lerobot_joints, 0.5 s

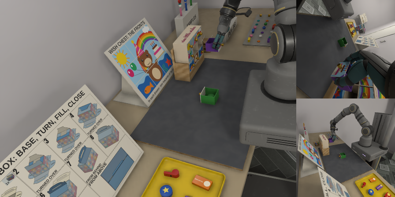R joints 72 38 12 93 -153 -76 15, 321 -295 126, 33 -2 -95, 10 100 1, 48, tips 12 7 104, 18 67 105, 3 67 105. Torso joints 575. Base. Camera 119 723 677, 41 -68 -61, -91 -37 -19
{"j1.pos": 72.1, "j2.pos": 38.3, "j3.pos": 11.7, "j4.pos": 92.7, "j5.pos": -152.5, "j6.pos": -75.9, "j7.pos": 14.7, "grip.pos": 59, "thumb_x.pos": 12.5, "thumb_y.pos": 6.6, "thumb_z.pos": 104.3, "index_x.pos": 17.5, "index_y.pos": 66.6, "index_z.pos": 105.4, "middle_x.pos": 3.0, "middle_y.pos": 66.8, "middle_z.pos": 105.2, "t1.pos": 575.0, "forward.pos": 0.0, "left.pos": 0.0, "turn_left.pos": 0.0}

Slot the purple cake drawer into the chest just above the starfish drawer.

{"j1.pos": 65.9, "j2.pos": 43.5, "j3.pos": 7.0, "j4.pos": 83.1, "j5.pos": -149.9, "j6.pos": -79.1, "j7.pos": 16.6, "grip.pos": 41, "thumb_x.pos": 13.0, "thumb_y.pos": 16.4, "thumb_z.pos": 103.7, "index_x.pos": 17.1, "index_y.pos": 60.9, "index_z.pos": 104.4, "middle_x.pos": 3.2, "middle_y.pos": 62.6, "middle_z.pos": 104.4, "t1.pos": 574.6, "forward.pos": 0.0, "left.pos": 0.0, "turn_left.pos": 0.0}
